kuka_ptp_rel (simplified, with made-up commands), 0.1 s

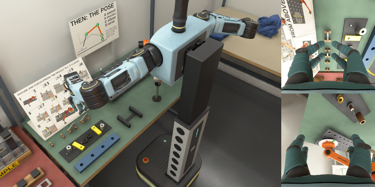R joints 97 144 -110 135 97 -62 -140, 250 -418 1042, 41 29 -87, -58 81 0, 112, tips 19 -66 131, 19 66 131, -19 66 131, -19 -66 131. L joints 59 97 -84 115 83 -66 20, 336 446 974, 0 -1 -100, -100 -1 0, 17, tips 19 16 131, 19 -17 131, -19 -17 131, -19 17 131. Torso joints 825. Base. Camera -520 880 1987, 48 -52 -70, -74 -68 -1

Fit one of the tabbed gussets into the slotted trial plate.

L: PTP_REL {A1 -0.56, A2 -0.50, A3 -0.36, A4 -0.56, A5 -0.38, A6 0.85, A7 0.07}
L: GRIP(16.9)
